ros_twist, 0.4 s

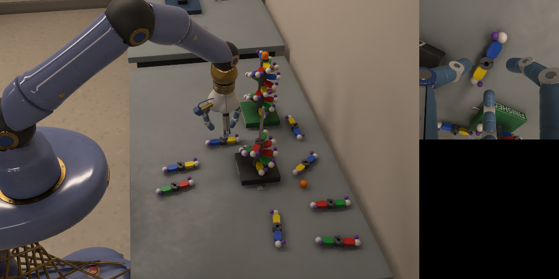R 555 197 836, 0 0 -100, 0 100 0, 52, tips 0 -34 147, 30 17 147, -29 17 147. Base. Camera 380 -711 1675, 11 72 -69, 99 -15 0

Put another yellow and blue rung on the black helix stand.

twist: {linear: {x: 0.002, y: 0.001, z: -0.076}, angular: {x: 0.00, y: -0.01, z: -0.01}}
gripper: {position: 0.052}
thumb: {thumb_x: 0.000, thumb_y: 0.000, thumb_z: 0.000}
index: {index_x: 0.000, index_y: 0.000, index_z: 0.000}
middle: {middle_x: 0.000, middle_y: 0.000, middle_z: 0.000}
cmd_vel: {linear: {x: 0.000, y: 0.000}, angular: {z: 0.000}}
